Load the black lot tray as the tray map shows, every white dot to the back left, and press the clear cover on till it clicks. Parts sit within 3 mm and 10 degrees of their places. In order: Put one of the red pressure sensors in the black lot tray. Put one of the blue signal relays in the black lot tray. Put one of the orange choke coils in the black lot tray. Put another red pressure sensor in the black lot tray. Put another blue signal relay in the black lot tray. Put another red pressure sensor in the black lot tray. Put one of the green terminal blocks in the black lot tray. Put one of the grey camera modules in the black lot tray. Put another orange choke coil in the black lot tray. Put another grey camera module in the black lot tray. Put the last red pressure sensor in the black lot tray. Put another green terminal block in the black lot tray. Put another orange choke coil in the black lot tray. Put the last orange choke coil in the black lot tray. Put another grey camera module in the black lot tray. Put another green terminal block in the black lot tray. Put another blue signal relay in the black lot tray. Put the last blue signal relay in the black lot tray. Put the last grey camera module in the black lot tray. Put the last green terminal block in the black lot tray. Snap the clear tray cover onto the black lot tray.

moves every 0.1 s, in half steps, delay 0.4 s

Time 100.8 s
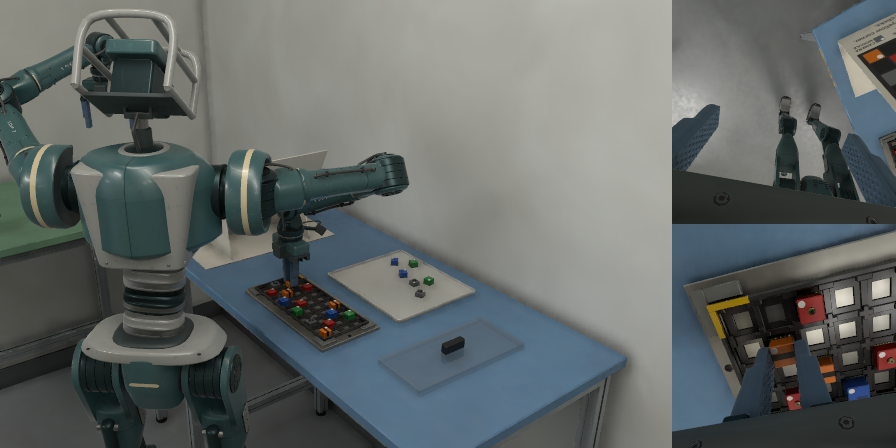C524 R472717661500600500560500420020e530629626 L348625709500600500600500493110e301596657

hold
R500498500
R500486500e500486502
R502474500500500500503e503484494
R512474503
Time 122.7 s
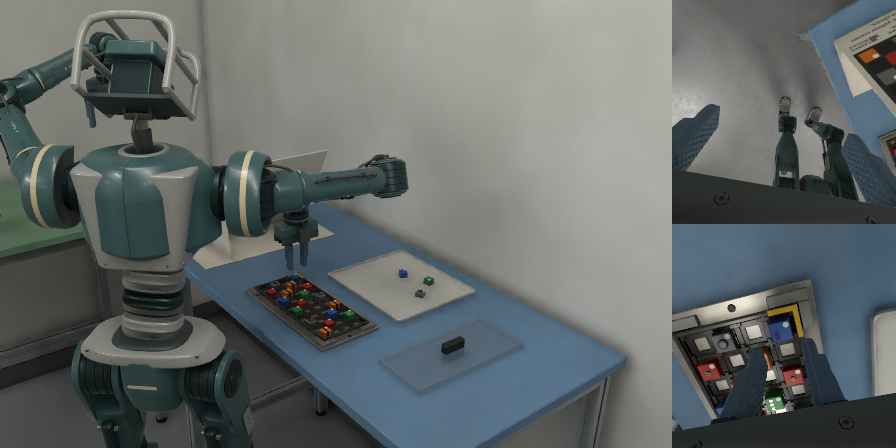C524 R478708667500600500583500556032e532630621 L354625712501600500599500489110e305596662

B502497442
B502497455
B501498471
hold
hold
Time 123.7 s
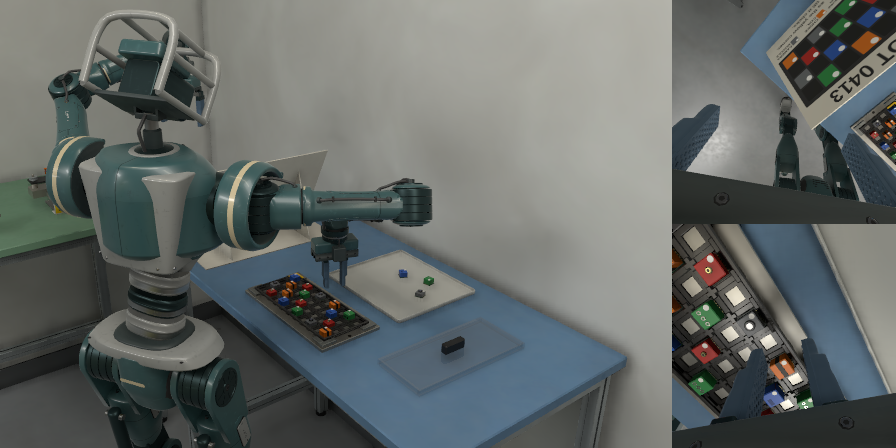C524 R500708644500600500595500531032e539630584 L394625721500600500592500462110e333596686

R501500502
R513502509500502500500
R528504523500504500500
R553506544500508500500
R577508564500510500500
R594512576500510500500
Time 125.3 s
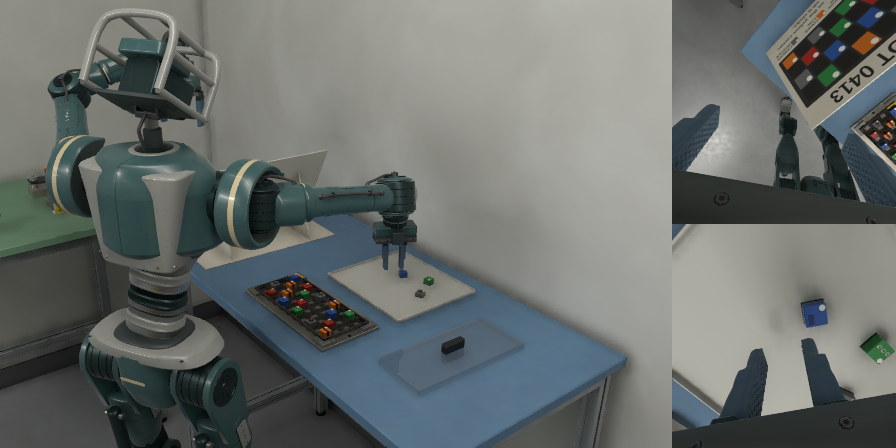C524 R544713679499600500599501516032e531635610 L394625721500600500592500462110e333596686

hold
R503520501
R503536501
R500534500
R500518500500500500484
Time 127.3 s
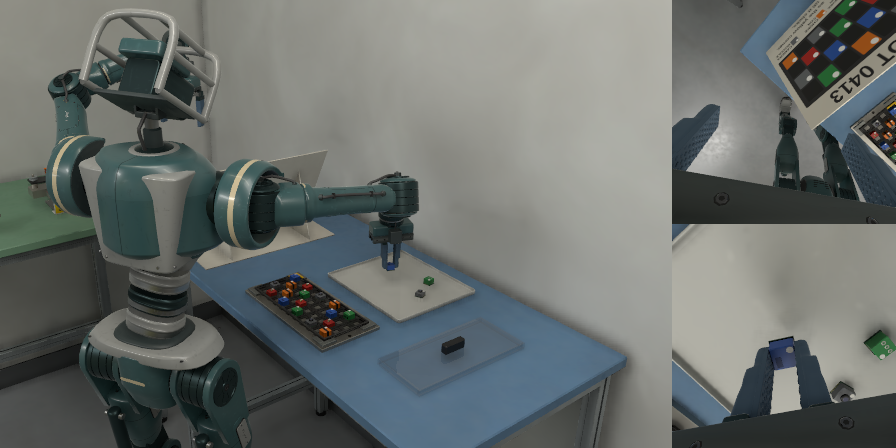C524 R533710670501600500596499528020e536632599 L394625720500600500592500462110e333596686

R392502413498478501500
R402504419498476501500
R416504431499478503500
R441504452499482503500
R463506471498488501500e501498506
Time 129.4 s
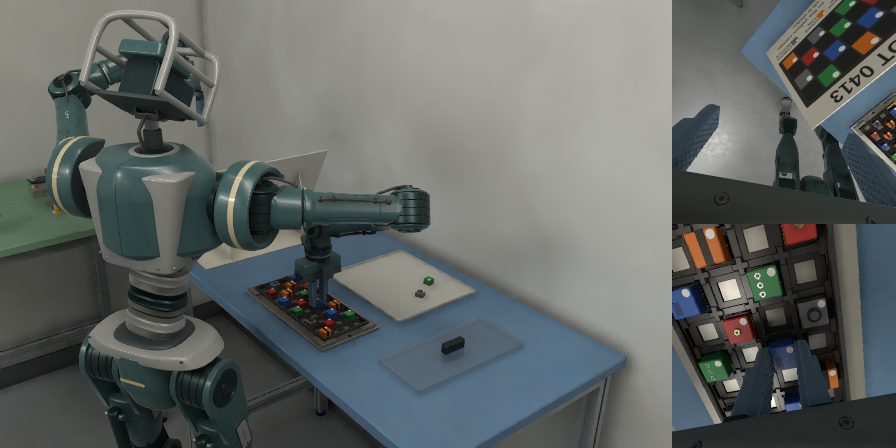C524 R490718636500600500580500560020e539634586 L394625720500600500592500462110e333596686

R500482500
R503466501500502500503
R513470505500512500500
R530482508500522500500
R558492516500536500500
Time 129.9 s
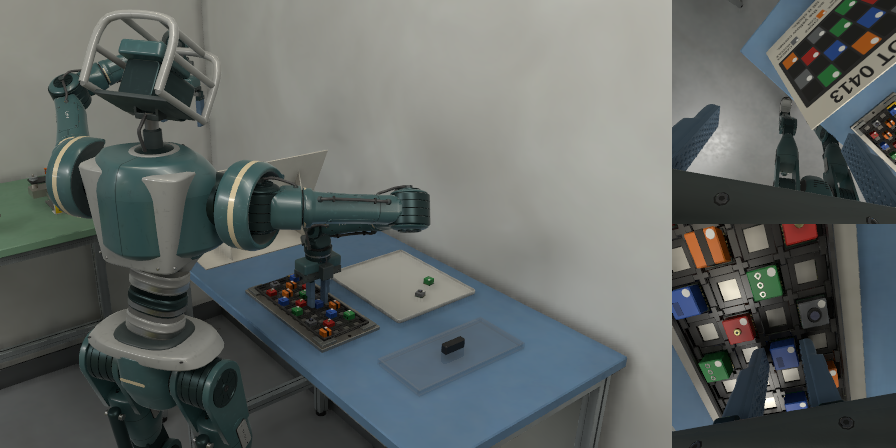C524 R490716636500600500580500560029e539634586 L394625721500600500592500462110e333596686

R583496524500548500500
R604500530499554498500
R616500533499556498500
R623502534499554498500e501490493
R623504534500554500500
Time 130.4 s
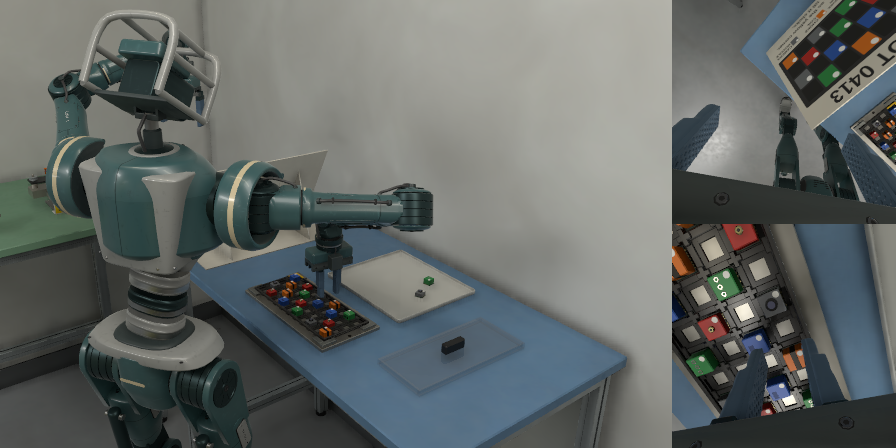C524 R502712639499600500593500538032e540631579 L394625720500600500592500462110e333596686

R623506534502554499500
R620508533499554498500
R611510531499554498500
R594512528501550497500
R568514520501542497500
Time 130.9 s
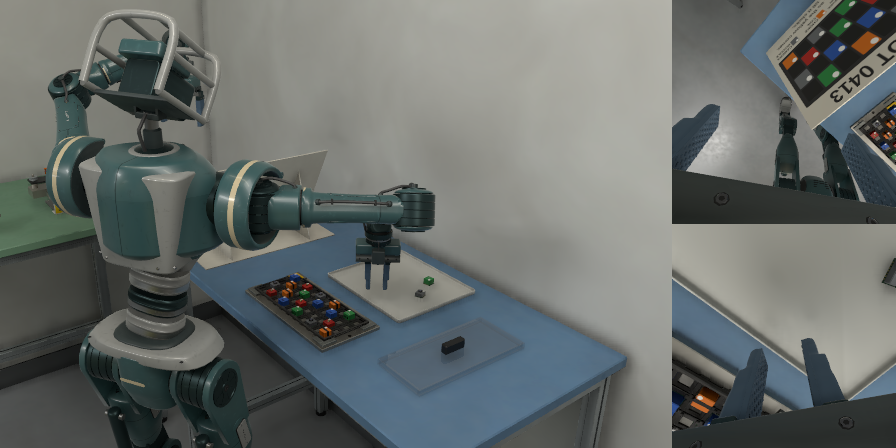C524 R534712648499600500599501487032e540630578 L394625720500600500592500462110e333596686

R543512513499530498500
R518510505499514498500
hold
R500500500
hold
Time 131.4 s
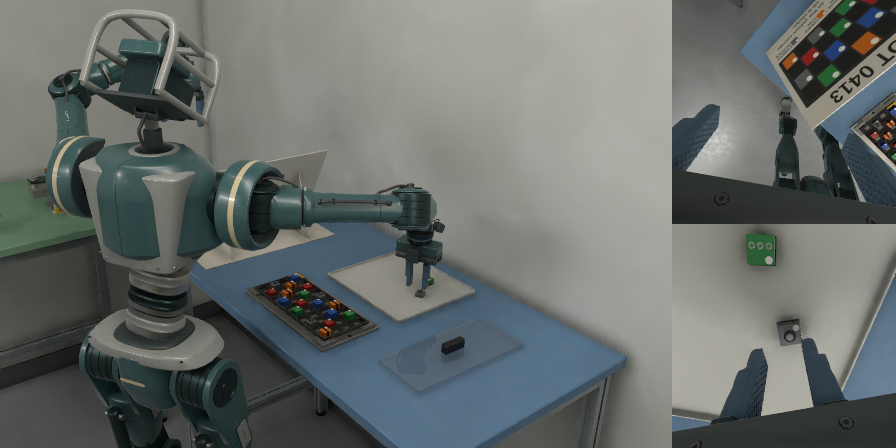C524 R556715654499600500585500448032e539633586 L394625720500600500592500462110e333596686

R500502500
R500514500
R503524501
R503524501
R500516500500500500484
hold
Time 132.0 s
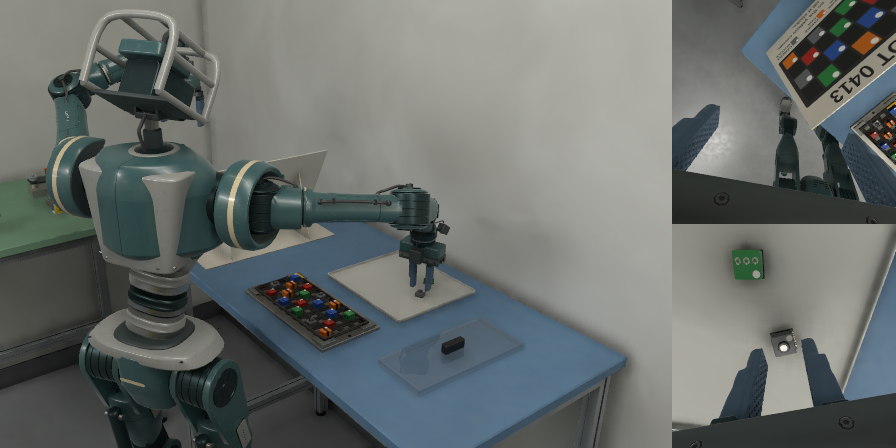C524 R557716655500600500585500447032e539634587 L394625721500600500592500462110e333596686

hold
hold
hold
hold
R500496500
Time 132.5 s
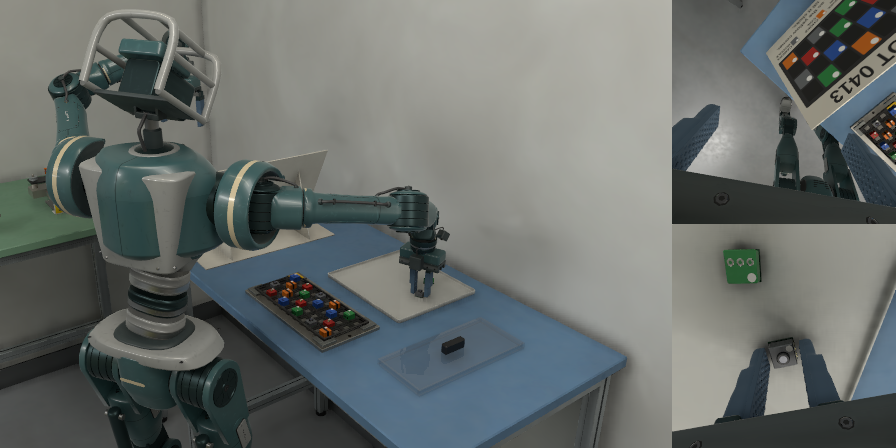C524 R557720655500600500585500447020e538635588 L394625720500600500592500462110e333596686

R500480500
R500462500500498500500
R490458493500490500500
R478464481500478500500
R458476462500464500500
R438486445501452502500
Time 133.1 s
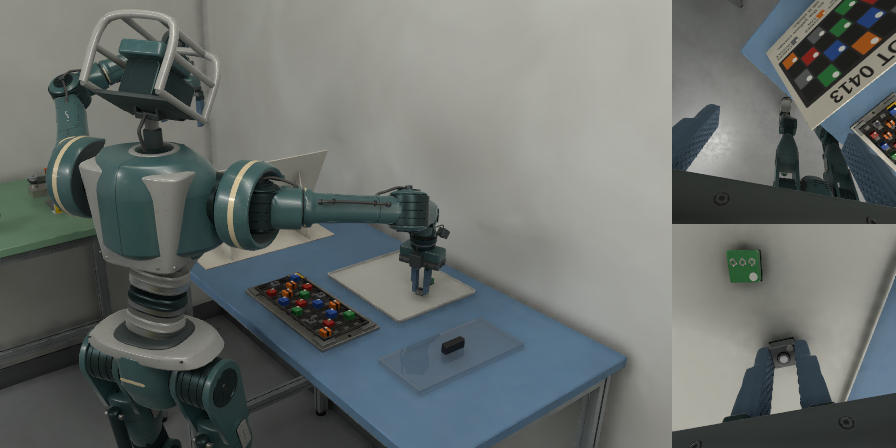C524 R557716655500600500585500447020e539634587 L394625721500600500592500462110e333596686

R422494430499446503500
R413498423499446503500
R409500420499446503500
R408502419499446503500
R408504419500446500500
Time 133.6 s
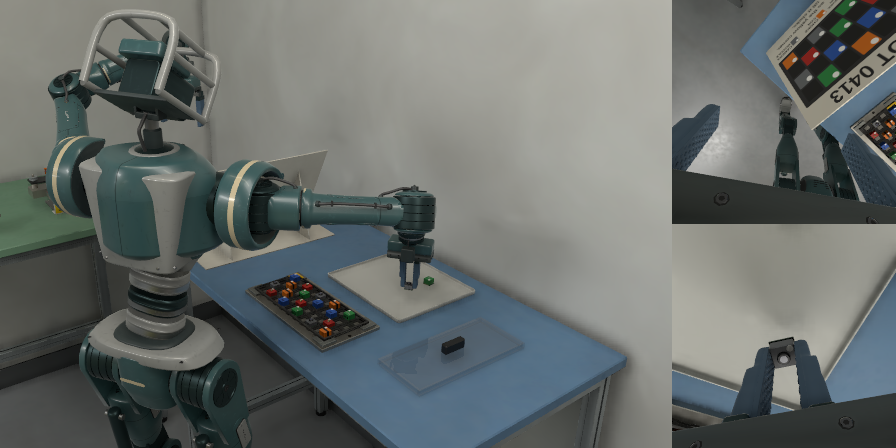C524 R544710643500600500598500480020e540631572 L394625720500600500592500462110e333596686

R408504419500446500500
R417504428499446503500
R430504437499448503500
R452506456498458501500
R470508472500470500500
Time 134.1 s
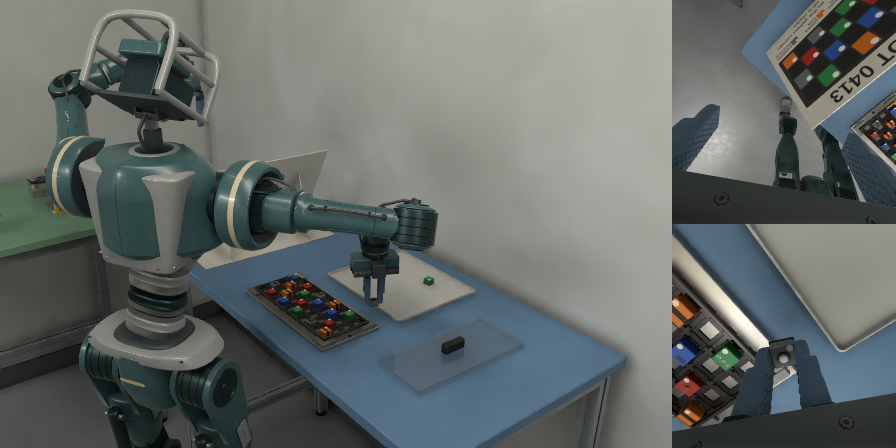C524 R520711622501600501595499530020e537630553 L394625720500600500592500462110e333596686

R485518487
R496526495501496502500
R500518500
hold
hold
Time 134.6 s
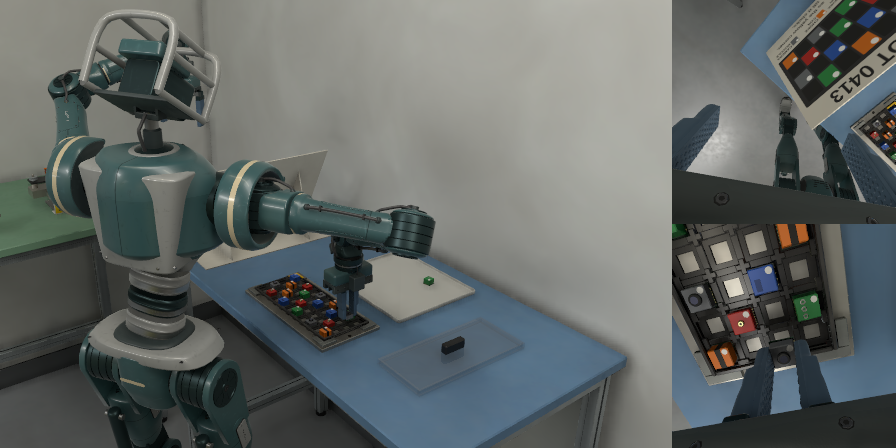C524 R508713611500600500580499560020e535630547 L394625720500600500592500462110e333596686

R501506502
R502512504
R502512504
R503510501
hold
R500504500500500500515
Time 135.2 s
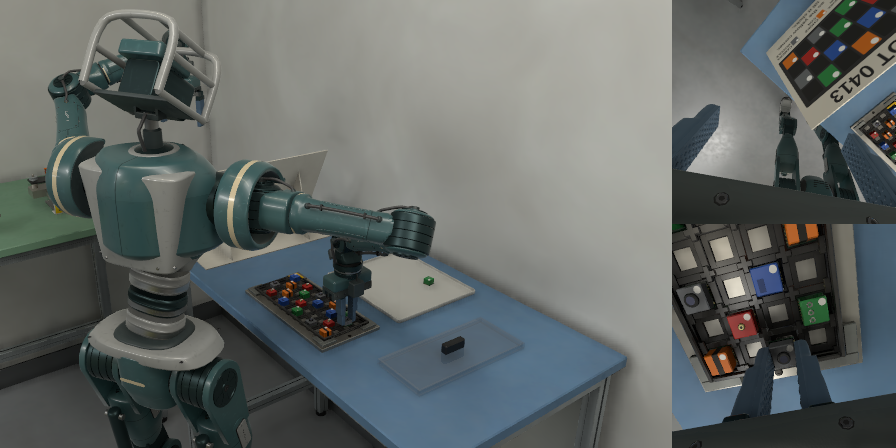C524 R508717611500600501580500560020e536630549 L394625720500600500592500462110e333596686

R500502500500500500509
hold
hold
R500496500
R500480500
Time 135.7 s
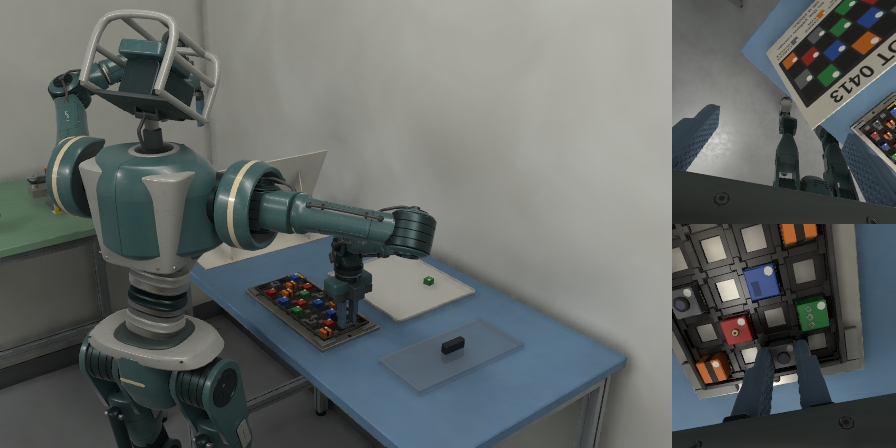C524 R509719612500600501580500560027e536631549 L394625720500600500592500462110e333596686

R501466502499502498503
R509470509499510498500
R519480522500520500500
R536490541498536501500
R555496558498548501500
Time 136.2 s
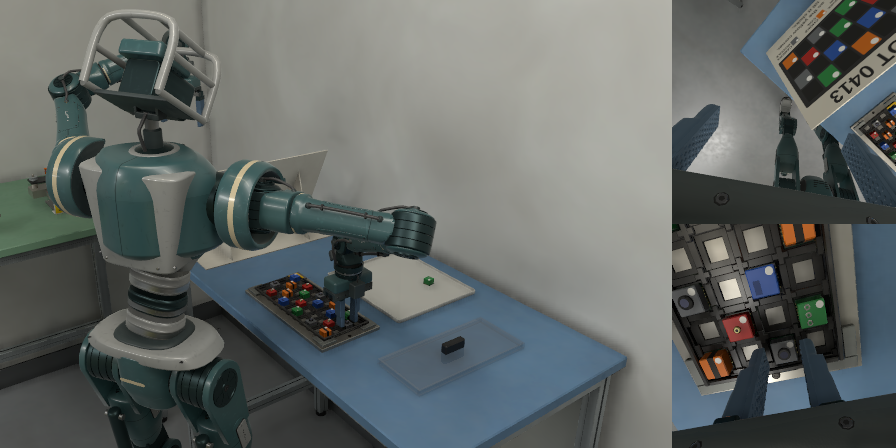C524 R509715612500600500581500559032e535630548 L394625721500600500592500462110e333596686

R572500577500554500500e518498560
R584500589500554500500e518496573
R591500595499554498500e515494581
R592502597499556498500
R590502597501556497500
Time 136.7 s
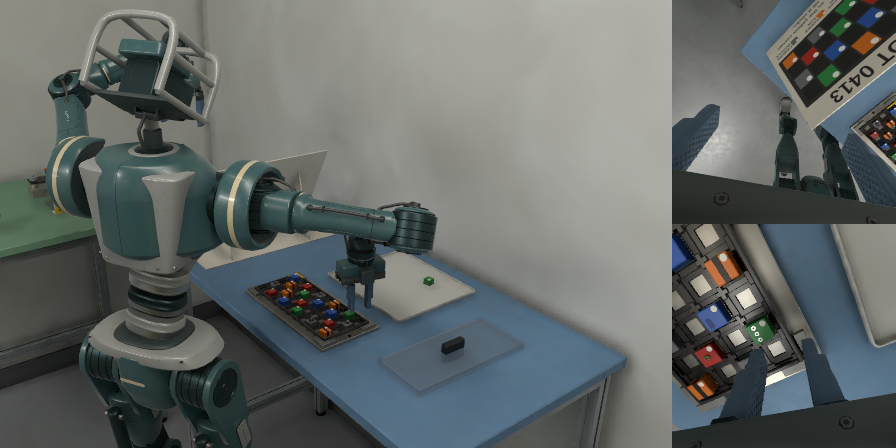C524 R520712624499600500596501528032e538630556 L394625720500600500592500462110e333596686

R590506597501554497500
R589508596501554497500
R589508594501556497500
R579510583501556497500
R565512567501552497500
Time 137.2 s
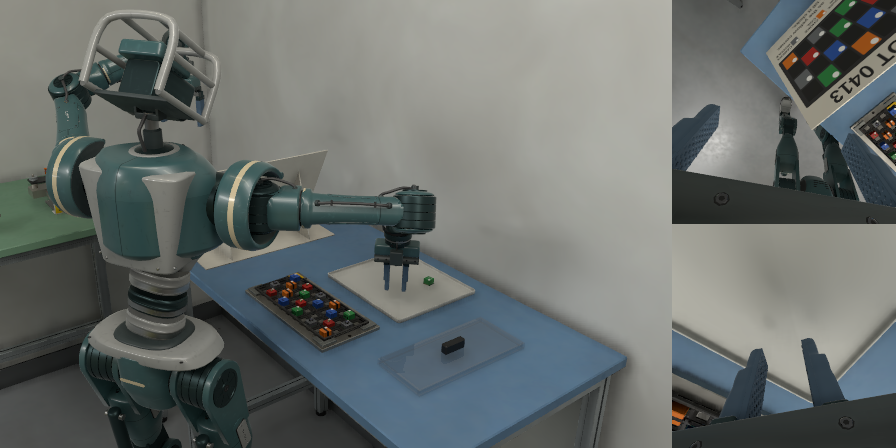C524 R544712650499600500597500477032e540631580 L394625720500600500592500462110e333596686

R545514546501540497500
R528514527499528498500
R514510511499514498500
R503506503
R502502499502500499500
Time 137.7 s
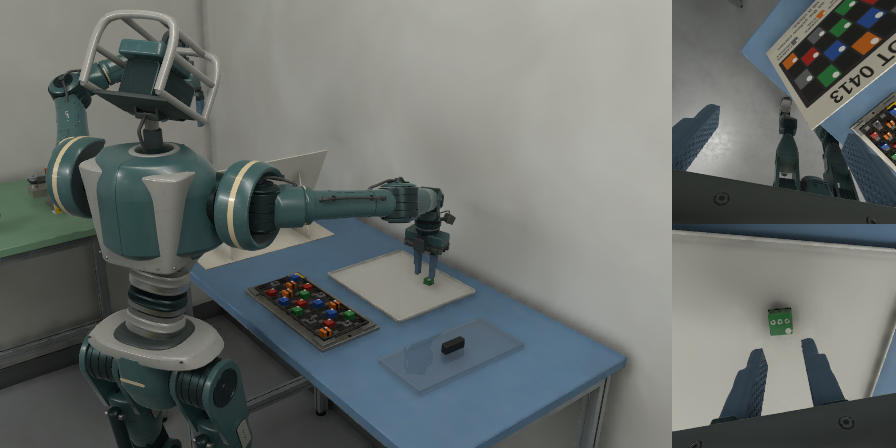C524 R563714670500600500576500435032e533637605 L394625721500600500592500462110e333596686

hold
R500502500
R498514501
R498524501
R500522500
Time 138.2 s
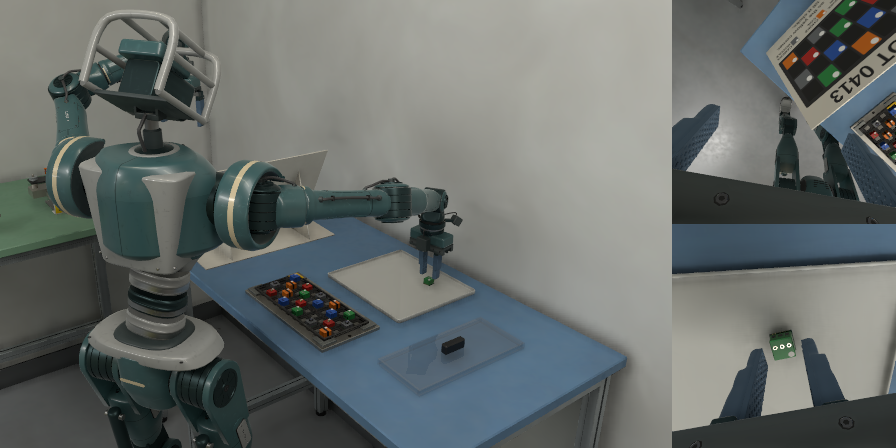C524 R564715672500600500571500430032e531638608 L394625720500600500592500462110e333596686

R500514500500500500484
hold
R500502500
hold
R500498500
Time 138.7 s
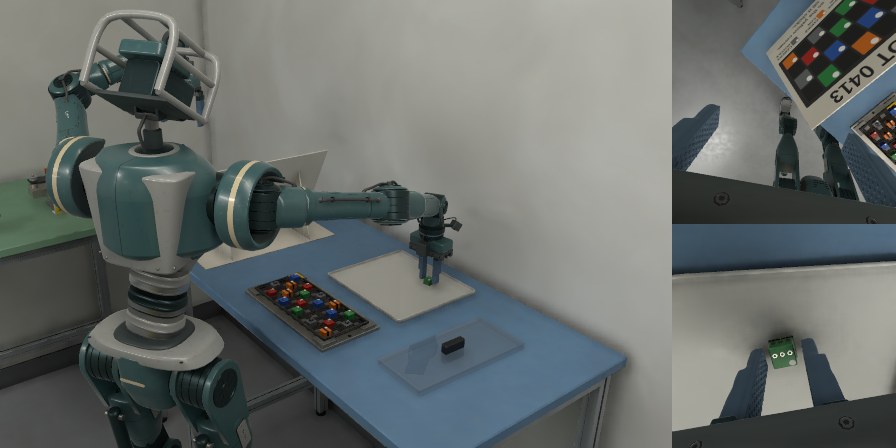C524 R564720672500600500571500430028e531640609 L394625721500600500592500462110e333596686

R500480500
R500462500500498500500
R491458495500484500500
R479466488498466501500
R460478474498438501500e521470455
R441488463500412500500
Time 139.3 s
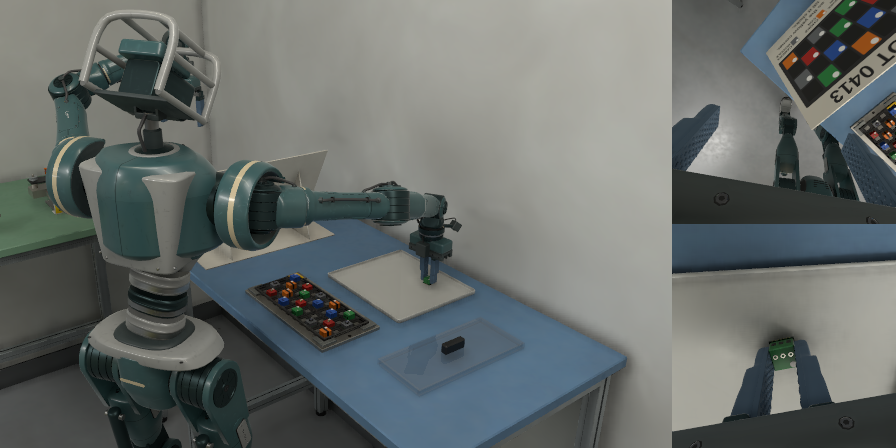C524 R564717672500600501572500430020e531638608 L394625721500600500592500462110e333596686

R418494449499400503500
R403496441499398503500
R394498436499396503500
R391498433499394503500
R390500431499394503500
